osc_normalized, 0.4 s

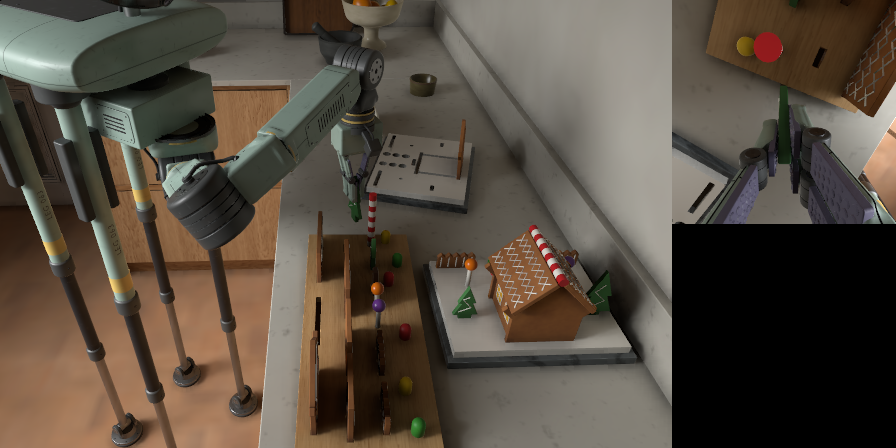R 535 139 114, 0 0 -100, -59 -80 0, 7. Base. Camera 977 -648 682, -43 69 -59, 85 53 0

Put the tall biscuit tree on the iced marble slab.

[-0.151, 0.532, 0.023, -0.002, -0.002, 0.826, 0.92, 0.000, 0.000, 0.000]
